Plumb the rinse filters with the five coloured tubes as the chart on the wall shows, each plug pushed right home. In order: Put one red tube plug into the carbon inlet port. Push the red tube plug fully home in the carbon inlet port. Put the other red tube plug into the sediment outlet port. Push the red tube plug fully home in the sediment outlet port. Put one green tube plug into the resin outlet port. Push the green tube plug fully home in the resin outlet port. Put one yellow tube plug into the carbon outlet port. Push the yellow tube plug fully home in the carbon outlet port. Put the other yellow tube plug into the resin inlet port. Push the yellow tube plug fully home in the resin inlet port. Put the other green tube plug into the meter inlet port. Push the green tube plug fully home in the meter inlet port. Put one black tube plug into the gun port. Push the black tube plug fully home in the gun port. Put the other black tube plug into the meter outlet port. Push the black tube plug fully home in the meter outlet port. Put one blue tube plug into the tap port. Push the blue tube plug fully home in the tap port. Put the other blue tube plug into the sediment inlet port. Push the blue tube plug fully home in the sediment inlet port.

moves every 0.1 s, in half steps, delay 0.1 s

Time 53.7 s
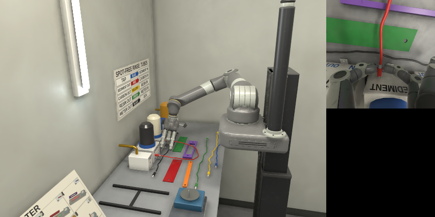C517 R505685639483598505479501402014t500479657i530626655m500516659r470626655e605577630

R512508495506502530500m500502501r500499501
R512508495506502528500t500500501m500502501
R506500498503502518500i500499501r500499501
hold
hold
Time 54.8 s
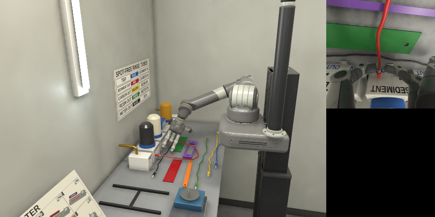C517 R507686638462592510476500403015t500479658i530625657m500518660r470625657e625586625

Rt500504500m500495500
Rt500504500m500495500
Rt500504500m500495500
R500500500t500501499m500496498r500499501
Rt500508494i500497503m500485491r500495505
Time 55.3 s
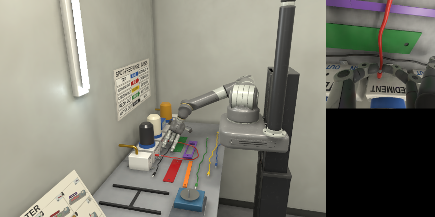C517 R507686638462592510476500403004t500484659i530625657m500512661r470625657e625586625

Rt500515490i500493506m500476484r500493506
Rt500517489i500491508m500474481r500493506
Ri500492506m500475483r500492506
Ri500492506r500492506
R498498498i500493505r500492506
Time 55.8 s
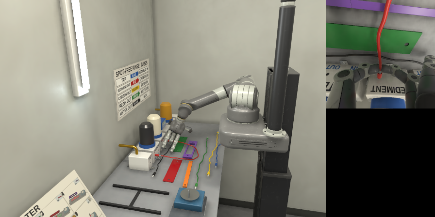C517 R507686639462592510476500403001t500486657i530616665m500510659r470617664e625586625

R494496498r500492505
R492494501r500492505
R490496501i500501499r500494504e496510500
R486498501r500493504e492510503
R484500503r500496502e490504503
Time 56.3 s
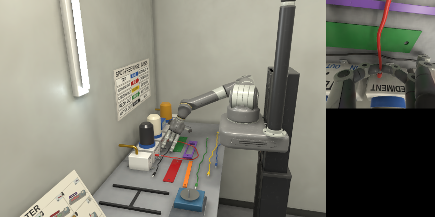C517 R506686639462592510476500403001t500486657i530606672m500510659r470606671e624587625

R482498503502498502500r500498501e488500505
R482498503r500498501e488496505
R480498501t500515491e486502505
R482496503e484498505
R482498503e484500505
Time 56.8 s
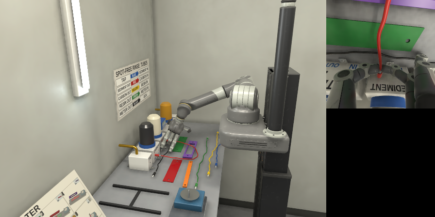C517 R505686639462592510476501403001t500486657i530603674m500510659r470601674e623587626

R480498503e484502503
R476498506e482502505
R474498506e478504505
R500498498500500500500
R500496498
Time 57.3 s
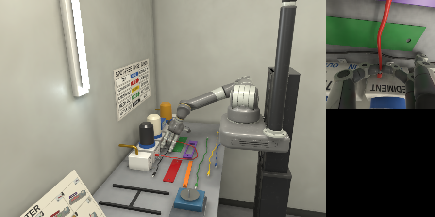C517 R504686639462592509477500403001t500486656i530603674m500510658r470602673e623588626

hold
hold
R494498500
hold
R496496500i500504498m500476484r500499500
R498496498t500509495i500506496m500484490r500504498
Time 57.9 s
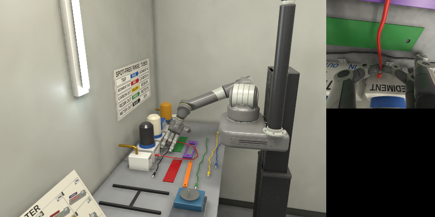C517 R505686639461592509477500403001t500486657i530603674m500510659r470601674e623587625

R502492498t500500499i500512492m500498497r500511493
R510472493500500498500t500494501i500516488m500508501r500520486
R521446489500502494500t500494501i500512491m500509501r500519486
R537422486497502482500t500494501m500509501r500513489e504422498
R547408479494504474500t500497500i500505496m500504500r500506495e494404496
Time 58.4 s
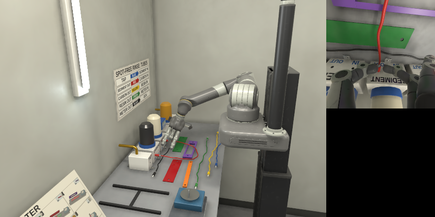C517 R507680638463592510476501403010t500482657i530618663m500515660r470619662e625581625

R550406463492508476500t500499500i500505495m500501500e501404488
R551408449493514480500m500499500e513412481
R550410437493518484500i500505496e520424475
R546410435495520488500e524430472
R544414435495522490500e524434468
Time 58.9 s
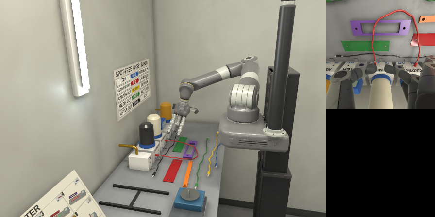C517 R520654626481598507467501406017t500479658i530620661m500519660r470625657e628558621

R542416439493520490500e522438466
R538426445493518490500i500502498e520450469
R531440456495514492500e516462475
R524458468498510494500e513474481
R517474481498506496500
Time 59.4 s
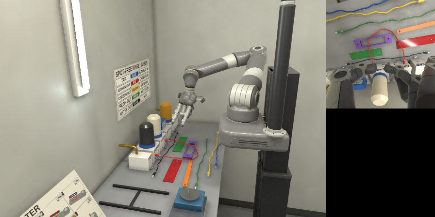C517 R532632610490599507450501413016t500479658i530623659m500519660r470625657e635543612

R507488491
R502496498498502498500i500503497
hold
hold
hold
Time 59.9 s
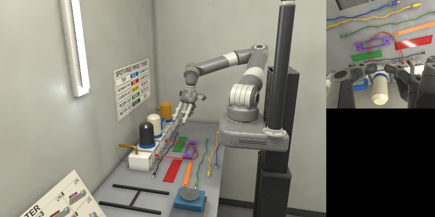C517 R533630608491599506448501415016t500479658i530623659m500519660r470625657e636540610

B500500505
B500500513
B500500522
B500500530
B500500539
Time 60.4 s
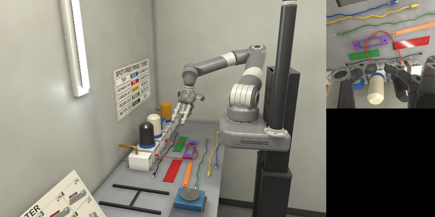C517 R531630605491599506451501413016t500479658i530622659m500519660r470625657e633540611

R500500498 B500500547
B500500553
B500500559
B500500565
B500500570
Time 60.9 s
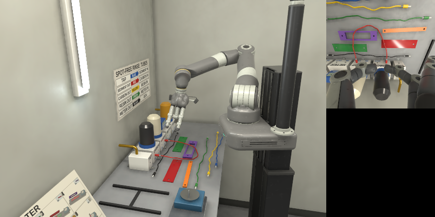C517 R516630587490599504471501404016t500479658i530622659m500519660r470625657e618540615

R498500498 B500500574
B500500577
B500500579
B500500580
B500500581
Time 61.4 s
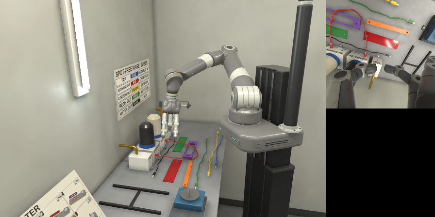C517 R503630558490599501499501400016t500479658i530622659m500519660r470625657e592540614

R500498500500498500500 B500500580
B500500578
R500500500 B500500576
B500500573
B500500569
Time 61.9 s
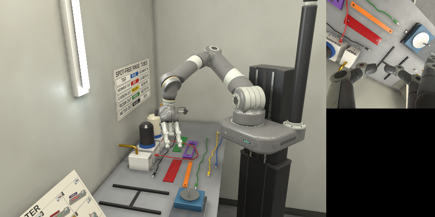C517 R499630526490599498530501405016t500479658i530622659m500519660r470625657e568540606

B500500563
B500500557
R500500502 B500500551
B500500544
B500500535
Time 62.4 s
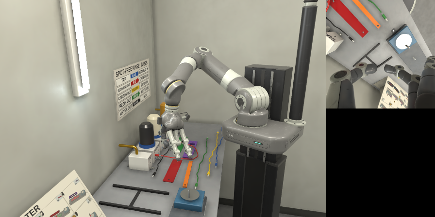C517 R503630502491599496551501414016t500479658i530622659m500519660r470625657e551540594

B500500527
R500500502500502500500 B500500519
B500500511
B498500503
B490500498
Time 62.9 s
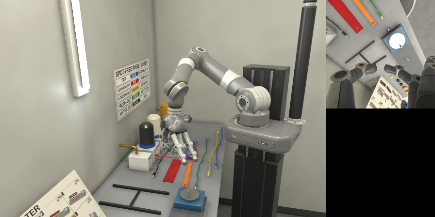C517 R505630494491599495557501418016t500479658i530622659m500519660r470625657e545540589

B479500494
B467500492
B457501490
B449501488
B443501489
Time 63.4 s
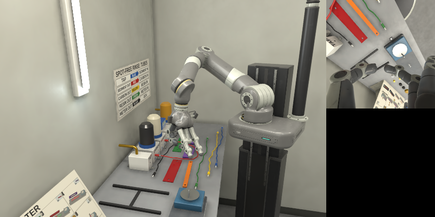C517 R515630510491599496554501416016t500479658i530622659m500519660r470625657e556540601

B438501488
B436501487
B436501487
B440501487
B445501488
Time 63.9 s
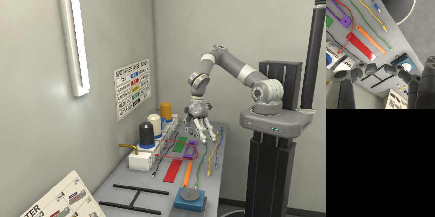C517 R537630541491599496550501413016t500479658i530622659m500519660r470625657e581540629

B451501490
B460500493
B471500495
B482500496
B493500497
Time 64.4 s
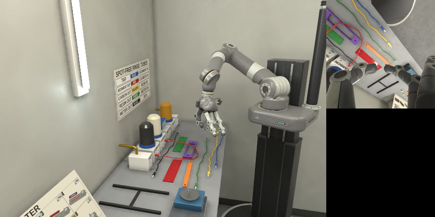C517 R551630560490599496547501412016t500479658i530622659m500519660r470625657e601540648

B499500494
B501500485
B500500476
R500498504 B500500467
B500500459
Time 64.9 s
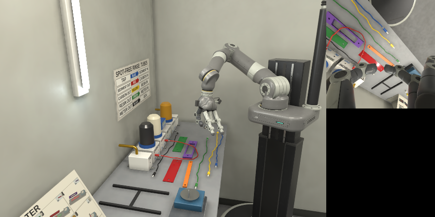C517 R551630565490599497543501410016t500479658i530622659m500519660r470625657e605540652

B500500451
B500500444
B501500438
B500500433
R500500500 B500500428
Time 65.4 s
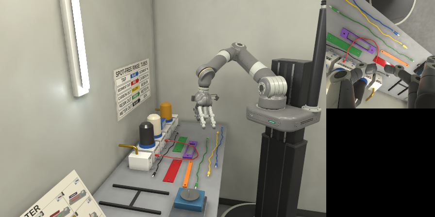C517 R549630589490599499523501403016t500479658i530622659m500519660r470625657e619540661

R502500502 B500500424
B500500422
B500500420
B500500420
B500500421
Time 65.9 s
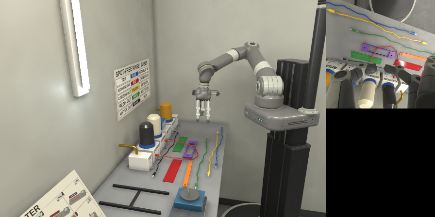C517 R556630620490599502493501400016t500479658i530622659m500519660r470625657e643540668

B500500422
B500500425
B500500429
B500500434
B500500440
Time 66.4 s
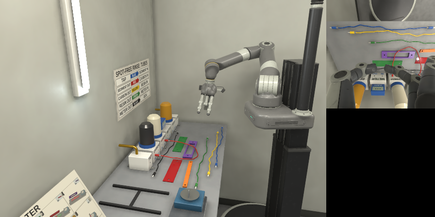C517 R570630648491599504465501406016t500479658i530622659m500519660r470625657e669540669

B500500446
B500500453
B500500462
R498500498 B500500471
B500500479
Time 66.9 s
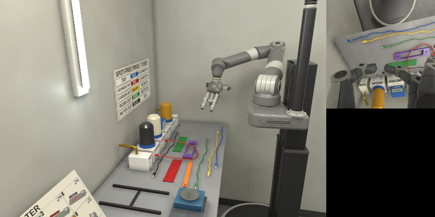C517 R583630663492599506448501414016t500479658i530622659m500519660r470625657e685540665

B500500488
hold
hold
B500500500
hold
R498504498500502500500
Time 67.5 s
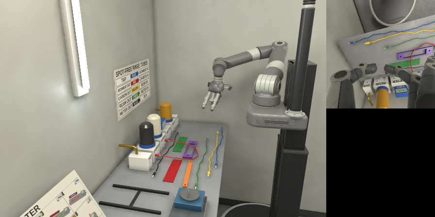C517 R586630665492599506446501416016t500479658i530622659m500519660r470625657e688540664

R494512494498504500500e488498505
R489518493496506500500e480494507
R485522491496506498500e475494510
R483528487496508498500e469494512
R483532483496512498500e465492512
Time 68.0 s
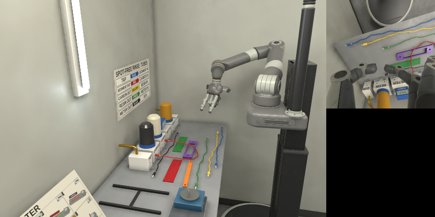C517 R583634663493600504442499419016t500479658i530622659m500519660r470625657e684539666

R481538481496514498500e461488513
R481544479496516498500e455488513
R480546477496518498500e451488513
R482548475494520498500e447486514
R484550475494522498500e443484510
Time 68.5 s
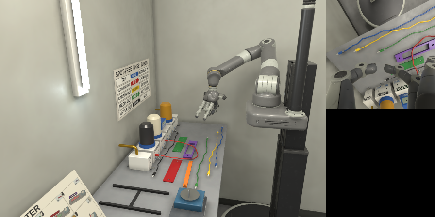C517 R578646657496600501430498429016t500479658i530622659m500519660r470625657e672536669

R486552477496524496500e438484506
R489552479498526496500e436484504
R491550481498528496500e436482500
R495548482498528498500e434482496
R497548484498528498500e435480492
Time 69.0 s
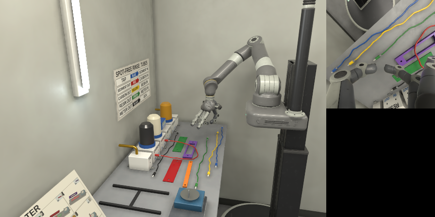C517 R574661651500600498414499449016t500479658i530622659m500519660r470625657e653532671

R499544488500530498500e433480490
R499540492502532498500e435480486
R502536496502530498500e437480482
R502532500502530500500e441480480
R500526504504530500500e442480478
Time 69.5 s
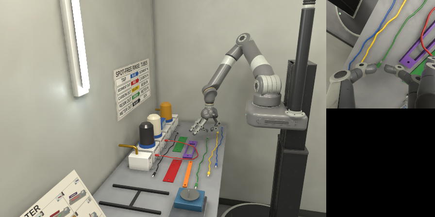C517 R574673649501600499403501476016t500479658i530622659m500519660r470625657e634527668

R501522508504530500500e446482475
R499518510504528502500e450482473
R499514512504528504500e454482473
R497510514504526504500e458482473
R497506514504522504500e462486474
